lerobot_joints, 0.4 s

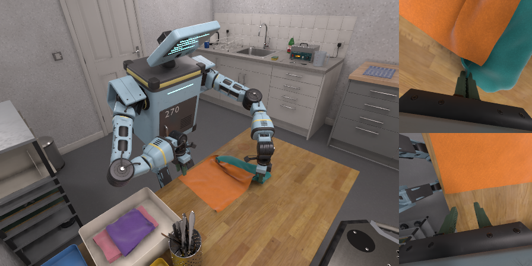R joints 66 40 -91 138 51 -94 6, 232 -138 860, 1 -1 -100, 100 0 1, 39. L joints 87 20 -107 64 84 -63 -112, 539 160 783, 0 1 -100, -35 94 0, 3. Torso joints 492. Base. Camera 930 -661 1651, -61 58 -54, 71 70 -4
{"right_j1.pos": 65.8, "right_j2.pos": 40.3, "right_j3.pos": -91.3, "right_j4.pos": 137.5, "right_j5.pos": 51.2, "right_j6.pos": -94.2, "right_j7.pos": 6.1, "right_grip.pos": 35, "left_j1.pos": 86.7, "left_j2.pos": 20.1, "left_j3.pos": -106.6, "left_j4.pos": 63.9, "left_j5.pos": 84.3, "left_j6.pos": -63.3, "left_j7.pos": -112.0, "left_grip.pos": 2, "t1.pos": 492.3, "forward.pos": 0.0, "left.pos": 0.0, "turn_left.pos": 0.0}

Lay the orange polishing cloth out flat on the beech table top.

{"right_j1.pos": 65.9, "right_j2.pos": 40.3, "right_j3.pos": -91.3, "right_j4.pos": 137.6, "right_j5.pos": 51.2, "right_j6.pos": -94.3, "right_j7.pos": 6.2, "right_grip.pos": 35, "left_j1.pos": 87.7, "left_j2.pos": 25.3, "left_j3.pos": -107.5, "left_j4.pos": 67.4, "left_j5.pos": 84.6, "left_j6.pos": -62.4, "left_j7.pos": -104.0, "left_grip.pos": 0, "t1.pos": 491.8, "forward.pos": 0.1, "left.pos": 0.1, "turn_left.pos": 0.0}
